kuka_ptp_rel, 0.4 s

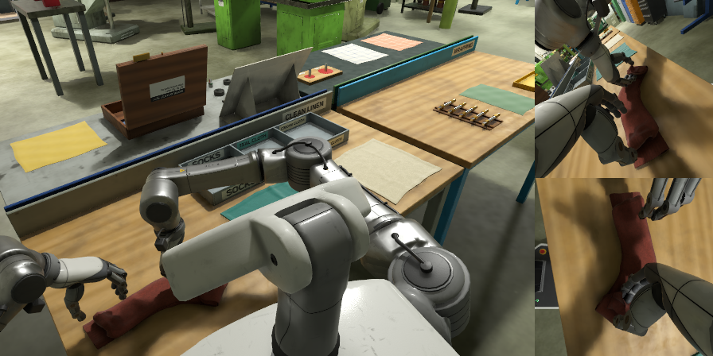R joints 86 25 -77 85 -89 93 -162, 477 21 45, -37 -60 -71, 37 60 -71, 33, tips 14 26 134, 25 76 135, 6 74 135, -11 73 131. L joints 28 63 -15 135 88 -78 -9, 491 237 70, 0 0 -100, -34 94 0, 69, tips 12 -8 134, 25 -93 135, 7 -94 136, -11 -94 132. Torso joints 655. Base. Camera -125 123 755, 74 -34 -58, -43 -90 -1

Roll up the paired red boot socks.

R: PTP_REL {A1 0.08, A2 0.56, A3 0.16, A4 0.74, A5 0.20, A6 0.18, A7 0.21}
R: GRIP(34.0)
L: GRIP(68.7)
